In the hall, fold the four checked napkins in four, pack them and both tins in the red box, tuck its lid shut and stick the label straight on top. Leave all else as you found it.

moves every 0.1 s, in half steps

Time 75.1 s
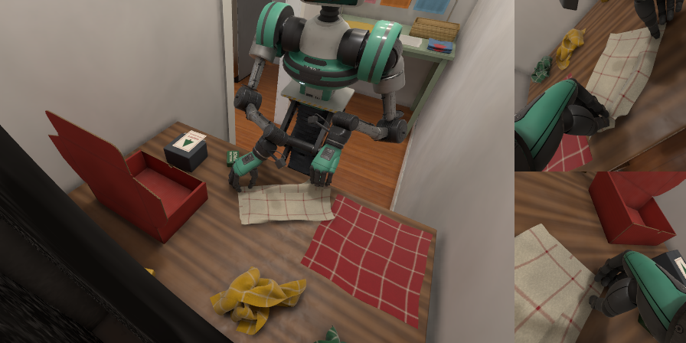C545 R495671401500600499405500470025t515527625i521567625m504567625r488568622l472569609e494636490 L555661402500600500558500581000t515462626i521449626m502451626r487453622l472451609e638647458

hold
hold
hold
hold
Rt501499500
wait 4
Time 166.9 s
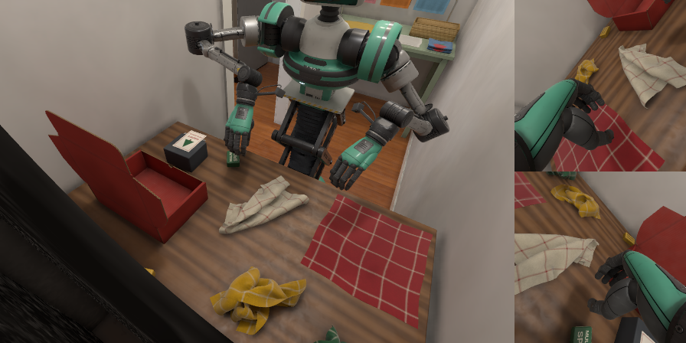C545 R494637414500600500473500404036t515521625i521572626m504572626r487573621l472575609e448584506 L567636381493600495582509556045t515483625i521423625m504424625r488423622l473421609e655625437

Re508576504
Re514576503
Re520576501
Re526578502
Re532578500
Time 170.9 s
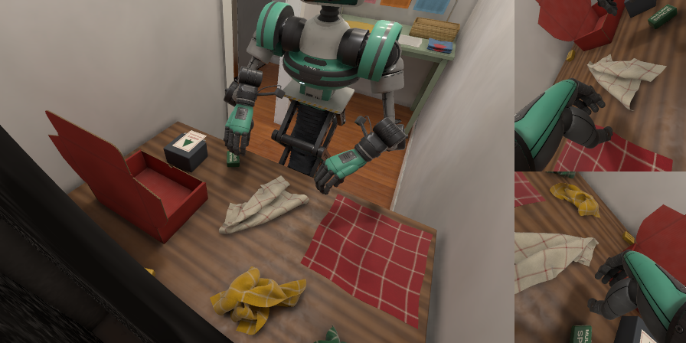C545 R494637414500600500473500404036t515521625i521572626m504572626r487573621l472575609e482638503 L559645382495600498599505515036t515479624i521428625m504428625r488427622l473425609e629642440

L478524503499534498500
L476522504499534498500
L477522506501534497500
L479522505501534497500
L478524503499534498500
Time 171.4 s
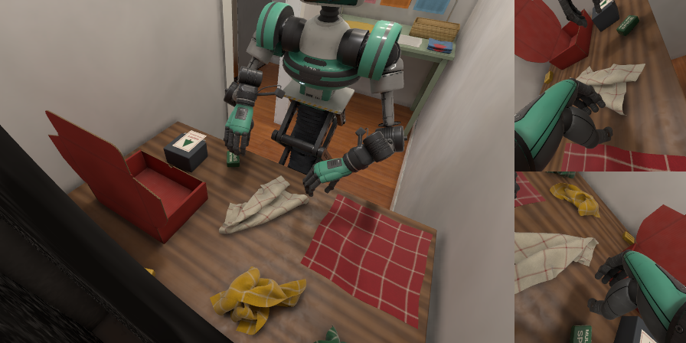C545 R494637414500600500473500404036t515521625i521572626m504572626r487573621l472575609e482639503 L553651384497600499599503483036t515479624i521428625m504428625r488427622l473425609e625640435

L476524504499534498500
L477524506502534499500
L477522506502534499500
L477522506501534497500
L477522506499534498500
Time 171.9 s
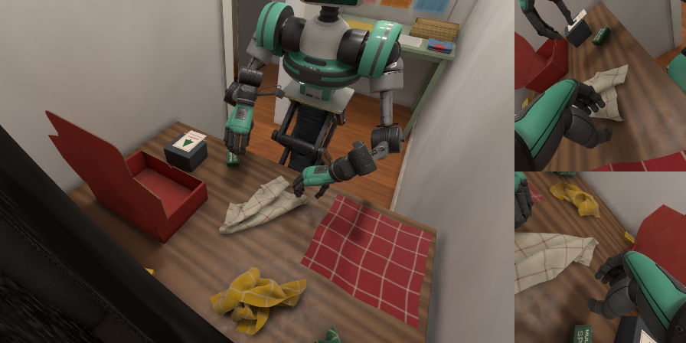C545 R494637414500600500473500404036t515521625i521572626m504572626r487573621l472575609e482639503 L547658385499600500588501453036t515479624i521428625m504428625r488427622l473425609e620637429

L476522504499534498500
L479522505501532497500
L487522502499520498500
L496520501
L500518500
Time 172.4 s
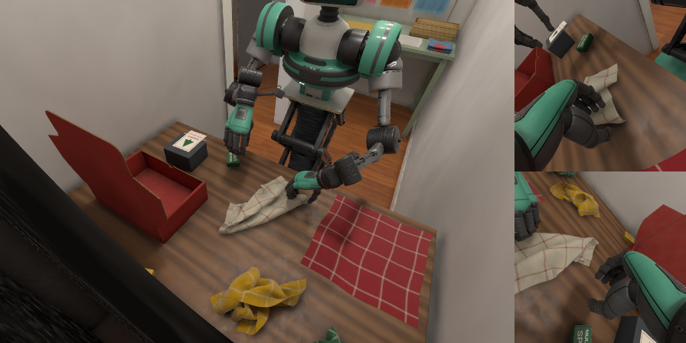C545 R494637414500600500473500404036t515521625i521572626m504572626r487573621l472575609e482639503 L543664385500600500578500438036t515479624i521428625m504428625r488427622l473425609e614635426

L500518500
L498518501
L498518501
L500518500
L499518498
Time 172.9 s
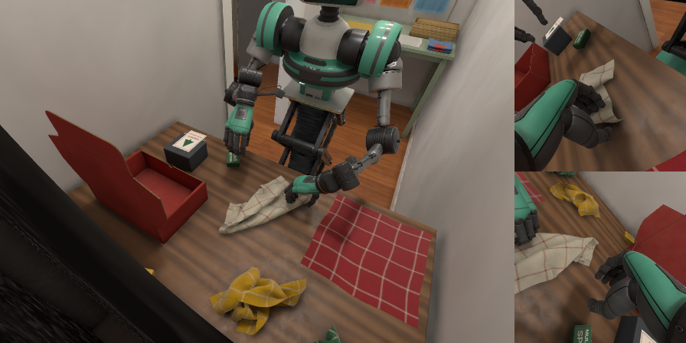C545 R494637414500600500473500404036t515521625i521572626m504572626r487573621l472575609e482639503 L543669385500600500578500438036t515479624i521428625m504428625r488427622l473425609e615636427

L499518498
L500518500
hold
L500502500
L500502500
hold
Lt500497500i500502500m500502500r500503500l500503500
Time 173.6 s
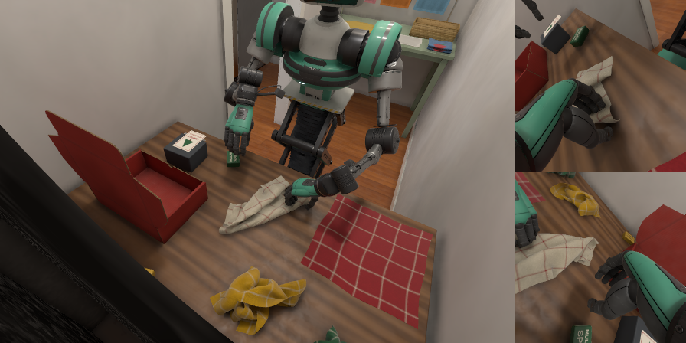C545 R494637414500600500473500404036t515521625i521572626m504572626r487573621l472575609e482639503 L543671385499600500578501438035t515479624i521428625m504428625r488427622l473425609e614636428

Lt500495500i500505500m500505500r500505500l500505500
Lr500505500l500505500
Lt500496500i500505500m500505500r500505500l500505500
Lt500496500i500505500m500505500r500505500l500505500
Lt500496500i500505500m500505500r500505500l500505500
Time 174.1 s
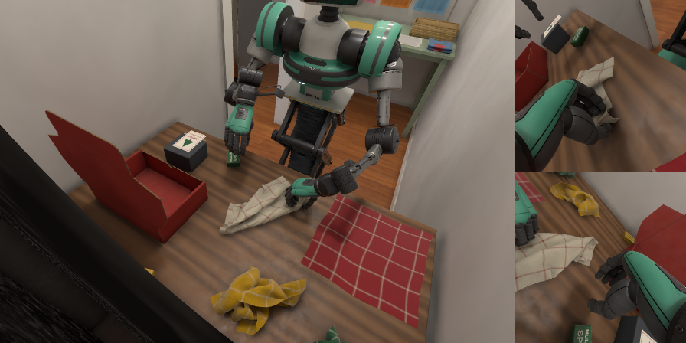C545 R494637414500600500473500404036t515521625i521572626m504572626r487573621l472575609e482639503 L543671385499600500578501438021t515472624i521435625m504436625r488435622l472434609e614636428

Lt500496500i500505500m500505500r500505500l500505500
Lt500496500i500505500m500505500r500505500l500505500
Lt500496500i500505500m500505500r500505500l500505500
Lt500496500i500505500m500505500r500505500l500505500
Lt500495500i500505500m500505500r500505500l500505500
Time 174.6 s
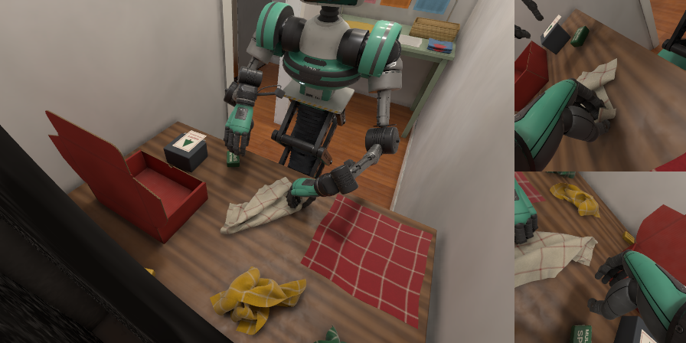C545 R494637414500600500473500404036t515521625i521572626m504572626r487573621l472575609e482639503 L543671385499600500578501438008t515466624i521443626m504444625r488443622l472442609e614636428

Lt500495500i500505500m500505500r500505500l500505500
Lt500495500i500506500m500505500r500506500l500505500
Lt500495500i500506500m500505500r500506500l500505500
Lt500494500i500507499m500506500r500506500l500505500
Lt500492499m500506499
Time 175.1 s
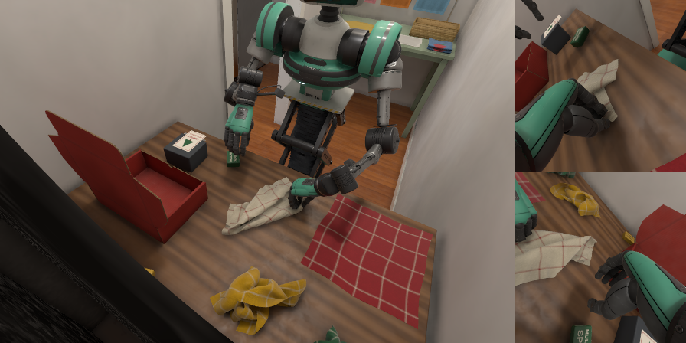C545 R494637414500600500473500404036t515521625i521572626m504572626r487573621l472575609e482639503 L542671385499600500578501438000t515464626i521448626m503449626r488452622l472450609e614636428

Lt500491497i499506498m501503498
Lt501486495i499508497m501504498
Lt501484495i499510497
hold
hold
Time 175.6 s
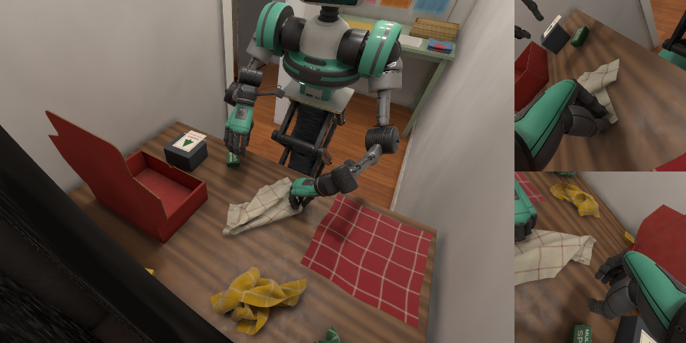C545 R494637414500600500473500404036t515521625i521572626m504572626r487573621l472575609e482639503 L543671385499600500578501438000t515464626i522450625m504449626r488453622l472451609e614636428

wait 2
R503504501t500503500i500497500m500497500r500498500l500497500 L504496499
R506508501t500506499i500495499m500498499r500497500 L504490499
R508510502t500502500i500498500m500498500r500498500l500498500 L504484499
R508512502 L503480501
R509512503i500501500 L503480501
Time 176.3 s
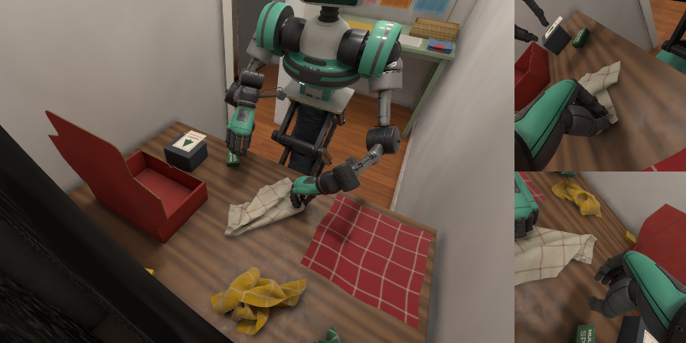C545 R495639414500600500473500404030t515524624i521569626m504570625r487570621l472572609e483639504 L543668385499600500578500438000t515463626i522450625m504449627r488453622l472451609e615636427

R509510503 L502480499
R508510502 L503480498
R508512502 L504482499
R516514501 L512486499502496499500
R526516502498502501500 L518490495500492500500
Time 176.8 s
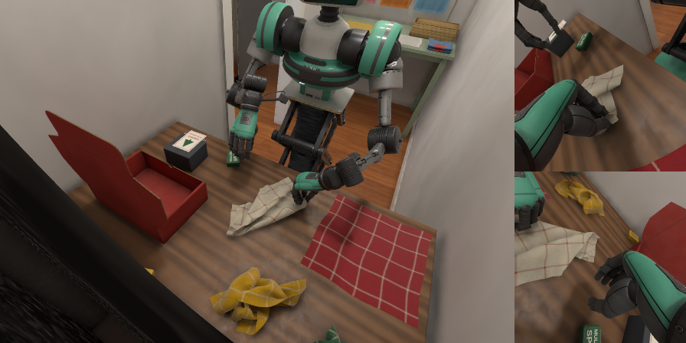C545 R498642414500600500473500404031t515524625i521569625m504569626r487570621l472572609e484641506 L545664385500600500579500439000t515463626i522450625m504449627r488453622l472451609e616635426

R532518500498504501500 L524492493500490500500
R532518500500504500500 L524492493500490500500
R530520501500504500500 L523492494500490500500
R528520502500504500500 L523492494500490500500
R530520501500504500500 L523490494500490500500e511504509
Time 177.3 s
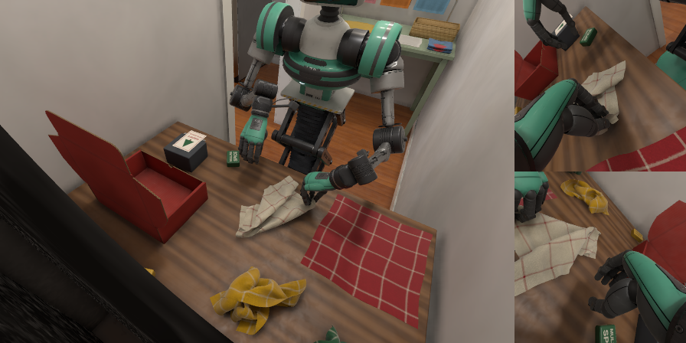C545 R506647415500600499469499405031t515524625i521569625m504569626r487570621l472572609e488643507 L551662383499600500584500446000t515463626i522450625m504449627r488453622l472451609e621636428

R532520500500504500500 L523492494500490500500
R532518500e501500502 L523492494500490500500
R530518501500504500500e489496498 L523492494500490500500
R527518501e494498499 L523492494500490500500
R527518501500504500500e507504500 L520492494502490499500
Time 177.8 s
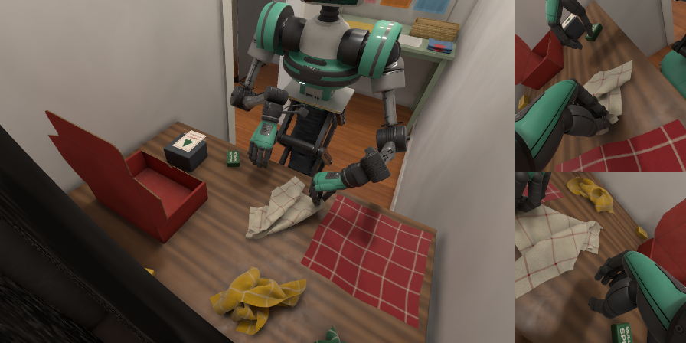C545 R514653415500600500466499406031t515524625i521569625m504569626r487570621l472572609e489643507 L557660382499600500589501454000t515463626i522450625m504449627r488453622l472451609e625637430

R519510499 L514494495
L504498499500498500500
hold
R498500501 L500500500
hold
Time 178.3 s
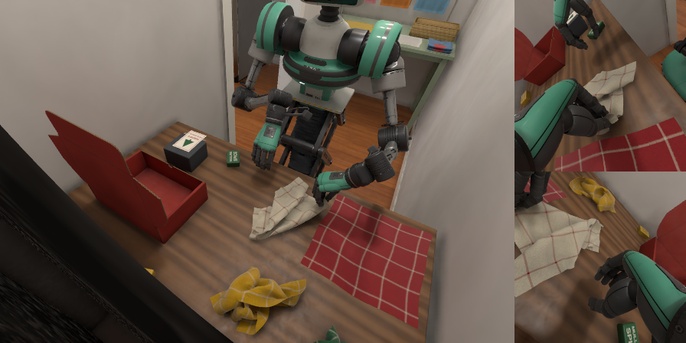C545 R516654415500600499465499406031t515524625i521569625m504569626r487570621l472572609e490644506 L558659381499600500590500457000t515463626i522450625m504449627r488453622l472451609e626636430

hold
hold
R520508498t500501500i500499500m500499500r500499500l500499500e497496495
R540518494500502500500e495494486
R549520493498504501500e509498484
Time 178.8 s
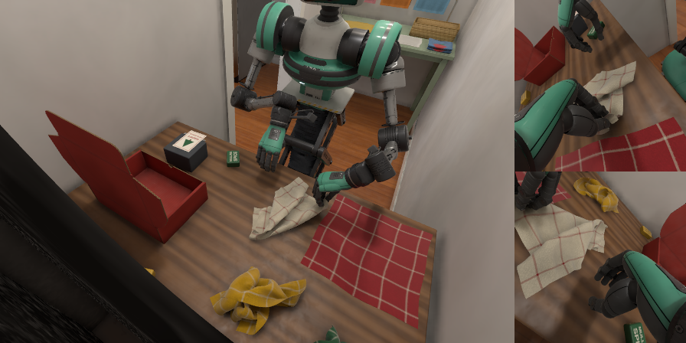C545 R521657414499600499464499407029t515525625i521569625m504569626r487569621l472571609e490643505 L559659381500600500590500457000t515463626i522450625m504449627r488453622l472451609e626636430

R549520493499504498500e523504487
R548520496499504498500e528506488
R548520496500504500500e528506488
R548522496500504500500
R549520493500504500500
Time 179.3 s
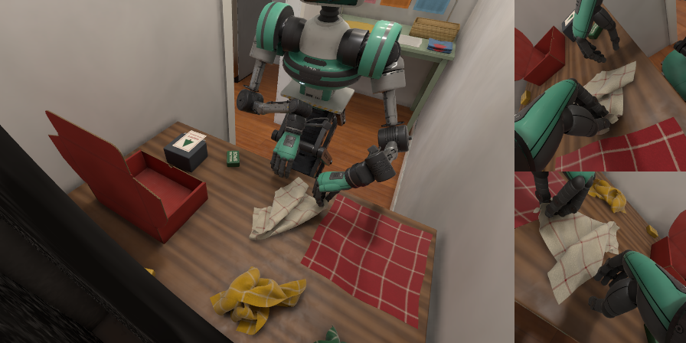C545 R534662413500600499460499408029t515525625i521569625m504569626r487569621l472571609e497644502 L559659381499600500590500457000t515463626i522450625m504449627r488453622l472451609e626637430

R549520493500504500500
R545520496500504500500
R529518497
R511516498
R502514499
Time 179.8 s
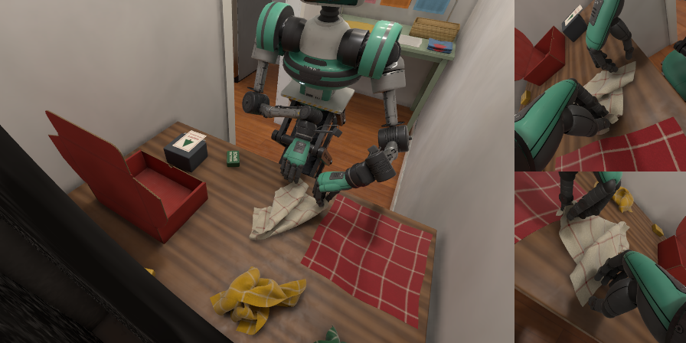C545 R542667412499600499458499409029t515525625i521569625m504569626r487569621l472571609e503645500 L559659381499600500590500457000t515463626i522450625m504449627r488453622l472451609e626637430

R500514500
R500514500
R501516502
R501516502
R500514500
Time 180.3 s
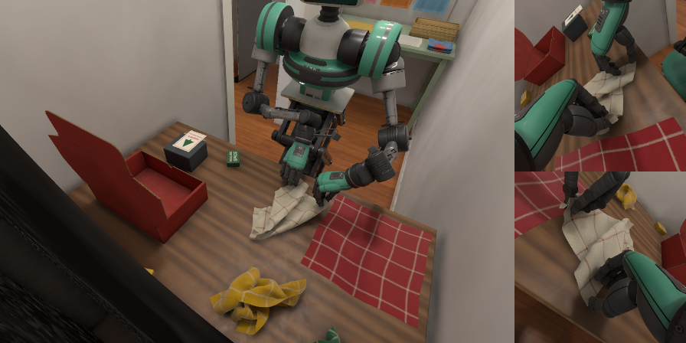C545 R542671412500600499459499409029t515525625i521569625m504569626r487569621l472571609e503646501 L559659381499600500590501457000t515463626i522450625m504449627r488453622l472451609e626637430

hold
hold
Rt500501500
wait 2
Rt501501500
Rt501504500i500497500m500497500r500498500l500497500
Rt500506500i500495500m500494500r500496500l500495500
Ri500495500r500496500l500495500
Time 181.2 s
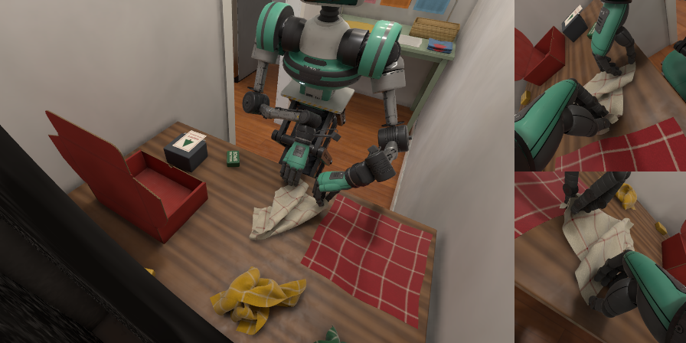C545 R542671412500600499459499409024t515527625i521566626m504566626r487567621l472568609e503646501 L559659381499600500590500457000t515463626i522450625m504449627r488453622l472451609e626637430

Rt500506500i500495500m500494500r500496500l500495500
Rt500505500i500495500m500494500r500496500l500495500
Rt501506500i500494500m500494500r500496500l500495500
Rt501506500i500494500m500494500r500496500l500495500
Rt501507500i500494500m500494500r500496500l500495500
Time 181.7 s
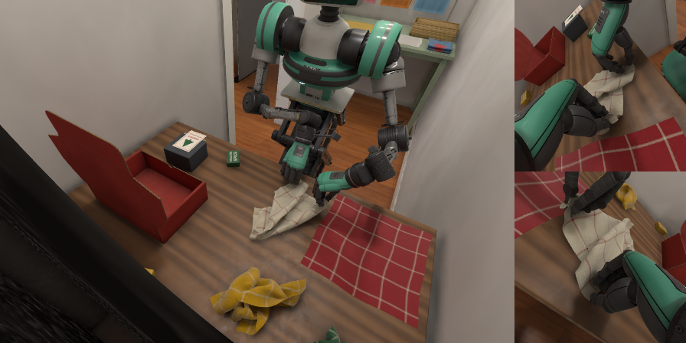C545 R542671412500600499459499409009t515533625i521557626m504556626r487561621l472560609e503646501 L559659381499600500590500457000t515463626i522450625m504449627r488453622l472451609e626637430

Rt500507499i500494499m500494499r500495500l500495500
Rt500508499i500494499m500494499r500495500l501495500
Rt500507499i500495499m500494499r500495500l501495500
Rt500507500i500496500m500495500r500495500l500495500
Rt500507500i500496500r500495500l500495500
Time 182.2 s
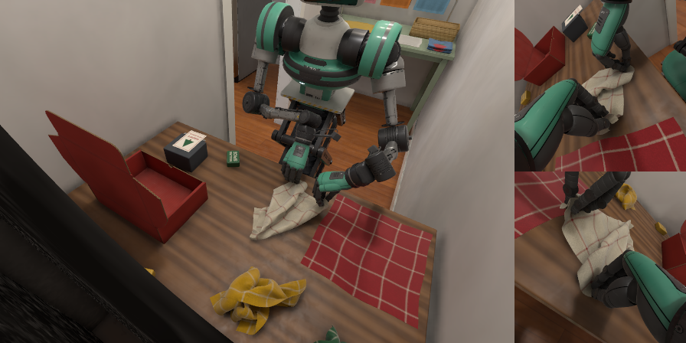C545 R542671412500600499459499409000t515540625i522550625m504548625r487553622l472552609e503646501 L559659381499600500590500457000t515463626i522450625m504449627r488453622l472451609e626637430

Rt500507499r500495500
Rt501508497i499495498m500498499r500495500
Rt501514495i499493497m501497498
Rt502516495i499492497m501497498
Rt502516495
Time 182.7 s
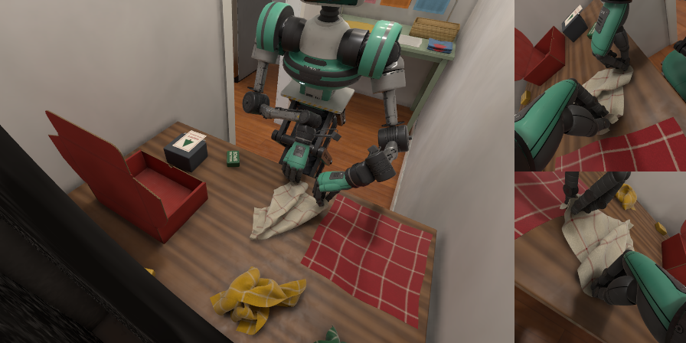C545 R542671411500600499459499409000t514541626i522548625m504546625r487547622l472549609e503646501 L559659381499600500590501457000t515463626i522450625m504449627r488453622l472451609e626637430

hold
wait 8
R497496499
R496486501
R494476502i498493497
R495474503
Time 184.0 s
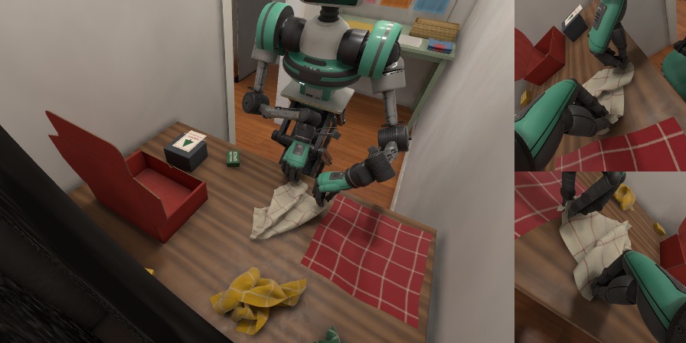C545 R542668412500600499459499409000t514542625i522549625m504547625r487547622l472549609e503645501 L559659381499600500590501457000t515463626i522450625m504449627r488453622l472451609e626637430

R496476505
R498476504
R498484501
Rt501502499i499502500m500503500r500504500l500503500
Rt501501499l500504500
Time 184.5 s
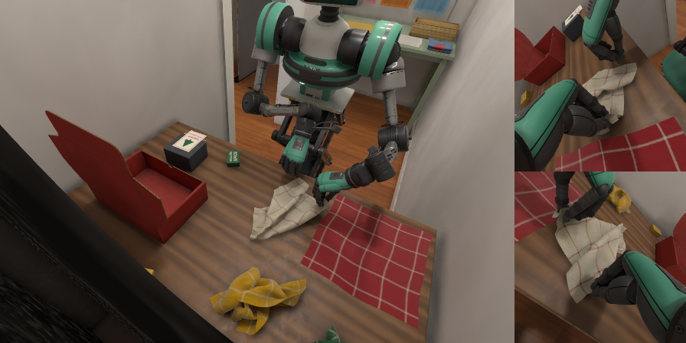C545 R541664412499600499459499409000t514541626i522549625m504548625r487547621l473549609e503645500 L559659381499600500590501457000t515463626i522450625m504449627r488453622l472451609e626637430

hold
hold
Rt502506498i500501500
Rt502507498i500500499
hold
Rt502507498m500499499
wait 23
R508504497500492500500
R517510496500482500500
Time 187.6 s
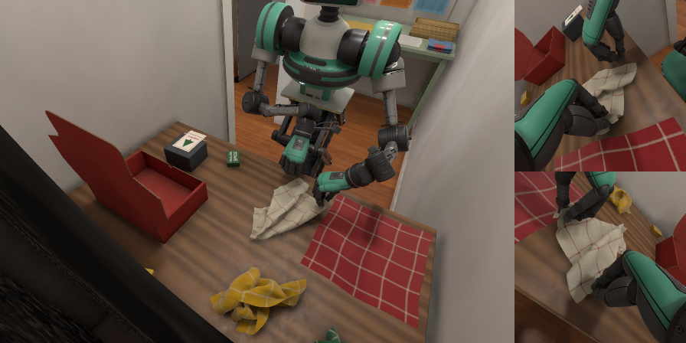C545 R542664412500600499461499408000t513540625i521548625m504550625r487550622l472553609e503645500 L559659381499600500590500457000t515463626i522450625m504449627r488453622l472451609e626637430

R521512495500478500500e489496498
R519512496500480500500
R511512498500488500500
R502514499
R500514500
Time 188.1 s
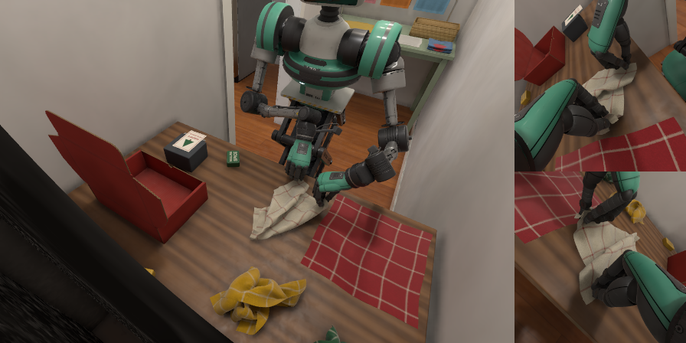C545 R545668411499600499473499404000t513540625i521548625m504550625r487551622l472553609e501644500 L559659381499600500590500457000t515463626i522450625m504449627r488453622l472451609e626637430

R500514500
R500514500
R498514501
R486508505t503514496i500495498m500496499r500498500l500499500
R473502506t503517496i499493497m500494499r500496500l500496500
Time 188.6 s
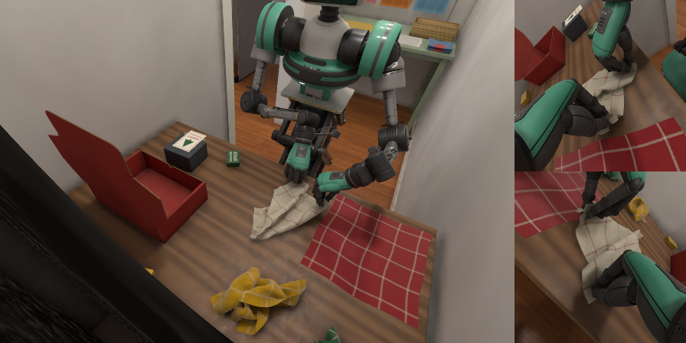C545 R544671411499600499473499404000t513541625i521548625m504549625r487550622l472553609e500645502 L559659381499600500590501457000t515463626i522450625m504449627r488453622l472451609e626637430

R464502508
R461502507
R464502508
R464502508
R462502509
